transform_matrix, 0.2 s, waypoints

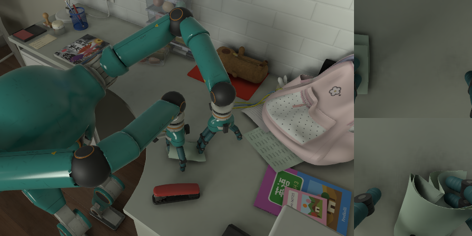R 420 213 22, 9 -4 -100, -81 58 -10, 80, tips 0 -49 145, 12 48 146, -12 48 146. L 511 343 31, 4 5 -100, 63 78 6, 126, tips 0 75 145, 12 -74 147, -12 -74 147. Camera 754 -259 829, -40 56 -73, 82 57 -1
right matrix: -0.581 -0.809 0.089 0.420 -0.814 0.580 -0.040 0.213 -0.019 -0.096 -0.995 0.022; gripper: 0.080; thumb: 0.000 -0.049 0.145; index: 0.012 0.048 0.146; middle: -0.012 0.048 0.146
left matrix: -0.777 0.628 0.035 0.511 0.629 0.775 0.054 0.343 0.007 0.064 -0.998 0.031; gripper: 0.126; thumb: 0.000 0.075 0.145; index: 0.012 -0.074 0.147; middle: -0.012 -0.074 0.147

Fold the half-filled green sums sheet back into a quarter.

right matrix: -0.581 -0.809 0.092 0.419 -0.814 0.578 -0.059 0.212 -0.005 -0.109 -0.994 0.025; gripper: 0.079; index: 0.012 0.046 0.147; middle: -0.012 0.047 0.146
left matrix: -0.777 0.629 0.035 0.511 0.630 0.775 0.054 0.343 0.007 0.065 -0.998 0.031
